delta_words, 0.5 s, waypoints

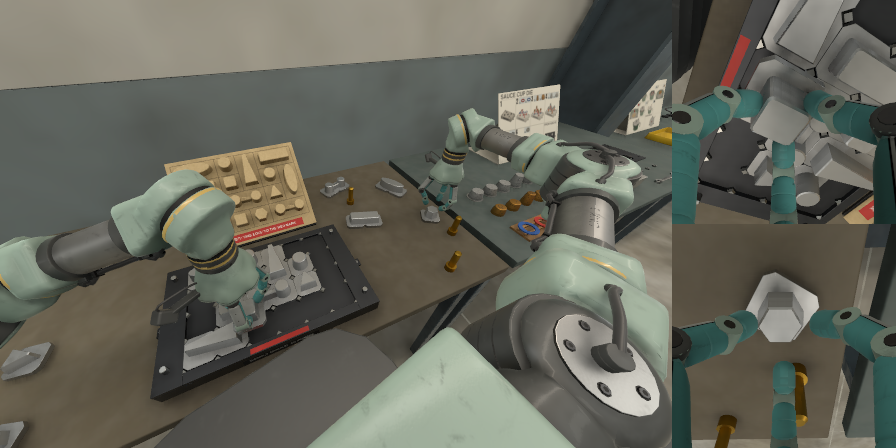R 329 456 585, 0 100 0, 99 0 -15, 42, tips 0 -29 146, 25 14 146, -24 14 147. L -171 405 199, -1 100 0, -99 -1 13, 33, tips 0 24 145, 21 -12 146, -21 -13 146. Base. Camera 494, 0 69 72, 100 0 0

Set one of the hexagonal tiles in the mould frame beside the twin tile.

R left 1 close 1t500500500i500500500m500500500 L right 12 down 40 away 1 ccw 1 tipright 1 close 15t500473485i467519477m532522475 B500500500
